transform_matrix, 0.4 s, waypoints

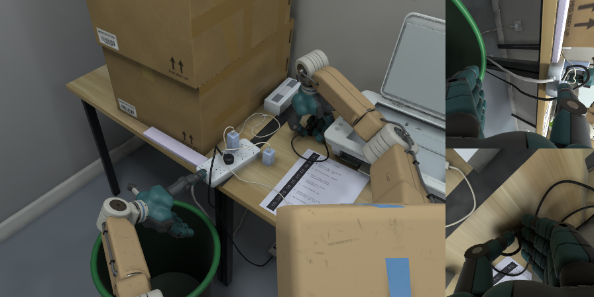R 482 -718 781, -6 -16 -99, -61 -78 16, 14, tips 0 -25 180, 43 15 184, 14 15 184, -14 15 184, -43 15 184. L 624 -264 712, -11 -85 -51, -6 -50 86, 156, tips 0 96 180, 43 -93 183, 14 -93 183, -14 -93 183, -43 -93 183. Camera 67 213 1632, 47 -54 -69, -76 -65 -1
right matrix: 0.791 -0.609 -0.059 0.482 -0.610 -0.776 -0.157 -0.718 0.050 0.160 -0.986 0.781; gripper: 0.014; thumb: 0.000 -0.025 0.180; index: 0.043 0.015 0.184; middle: 0.014 0.015 0.184; ring: -0.014 0.015 0.184; little: -0.043 0.015 0.184
left matrix: 0.992 -0.062 -0.109 0.624 -0.126 -0.504 -0.854 -0.264 -0.002 0.861 -0.508 0.712; gripper: 0.156; thumb: 0.000 0.096 0.180; index: 0.043 -0.093 0.183; middle: 0.014 -0.093 0.183; ring: -0.014 -0.093 0.183; little: -0.043 -0.093 0.183

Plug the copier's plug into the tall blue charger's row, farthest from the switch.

right matrix: 0.790 -0.610 -0.060 0.482 -0.611 -0.776 -0.159 -0.720 0.050 0.162 -0.986 0.779; gripper: 0.009; thumb: 0.000 -0.022 0.179; index: 0.043 0.013 0.183; middle: 0.014 0.013 0.183; ring: -0.014 0.013 0.183; little: -0.043 0.013 0.183
left matrix: 0.992 -0.063 -0.109 0.624 -0.126 -0.512 -0.850 -0.264 -0.002 0.857 -0.516 0.711; thumb: 0.000 0.093 0.182
